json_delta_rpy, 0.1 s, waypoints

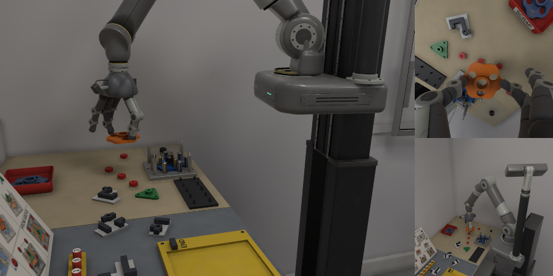R 564 -113 153, 1 0 -100, 71 -70 1, 71, tips 0 -49 176, 30 96 176, 0 46 178, -30 96 176. Base. Camera 500 1081 467, -16 -95 -28, -99 16 2

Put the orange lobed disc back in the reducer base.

{"arm": {"position": {"x": -98.5, "y": -19.2, "z": -0.3}, "rotation": {"roll": 0.1, "pitch": 0.8, "yaw": 17.2}, "grip": 0.37, "thumb": {"thumb_x": 0.0, "thumb_y": 10.6, "thumb_z": -1.5}, "index": {"index_x": 0.0, "index_y": -0.8, "index_z": 0.5}, "middle": {"middle_x": 0.0, "middle_y": -16.7, "middle_z": -2.9}, "ring": {"ring_x": 0.0, "ring_y": -1.0, "ring_z": 0.0}}, "base": {"forward": 0.2, "left": -0.1, "turn_left": 0.0}}
